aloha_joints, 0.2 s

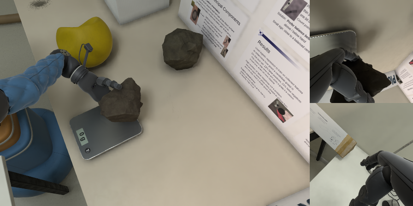R joints 91 7 -63 107 48 -116 79, 498 21 272, 0 0 -100, 100 0 0, 96, tips 17 -13 122, 29 106 123, 6 107 125, -18 107 121. L joints 100 13 131 128 -8 -99 55, 369 620 125, 81 54 23, -25 -4 97, 95, tips 15 -1 125, 29 -107 123, 6 -118 119, -19 -121 113. Torso joints 284. Camera 711 560 720, -40 21 -89, 48 88 -1
[1.749, 0.220, 2.279, 2.239, -0.144, -1.728, 0.966, 0.99, 0.015, -0.001, 0.125, 0.029, -0.107, 0.123, 0.006, -0.118, 0.119, -0.019, -0.121, 0.113, 1.581, 0.130, -1.108, 1.876, 0.845, -2.020, 1.383, 1.00, 0.017, -0.013, 0.122, 0.029, 0.106, 0.123, 0.006, 0.107, 0.125, -0.018, 0.107, 0.121, 0.284]

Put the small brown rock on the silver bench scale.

[1.750, 0.224, 2.311, 2.309, -0.100, -1.771, 0.954, 0.83, 0.018, -0.022, 0.126, 0.028, -0.087, 0.128, 0.005, -0.104, 0.123, -0.019, -0.114, 0.117, 1.580, 0.132, -1.107, 1.879, 0.845, -2.020, 1.384, 1.00, 0.017, -0.013, 0.122, 0.029, 0.106, 0.124, 0.006, 0.107, 0.125, -0.018, 0.107, 0.121, 0.285]
